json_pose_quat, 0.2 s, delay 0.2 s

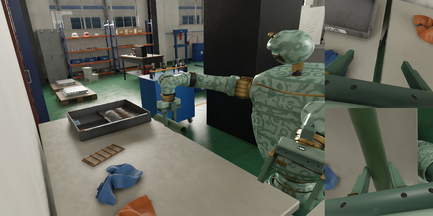R 481 -389 151, 0 1 -100, -100 0 0, 38. L 552 225 195, 67 0 -75, 0 -100 0, 105. Base. Camera 1004 447 570, -47 -82 -32, -85 52 -7
{"right": {"position": [0.481, -0.389, 0.151], "rotation": [0.003, -0.708, 0.706, 0.002], "gripper": 0.038}, "left": {"position": [0.552, 0.225, 0.195], "rotation": [0.000, -0.934, -0.001, -0.356], "gripper": 0.105}, "base": [0.000, 0.000, 0.000]}

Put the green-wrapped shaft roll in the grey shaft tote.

{"right": {"position": [0.450, -0.461, 0.152], "rotation": [0.002, -0.710, 0.704, 0.001], "gripper": 0.028}}
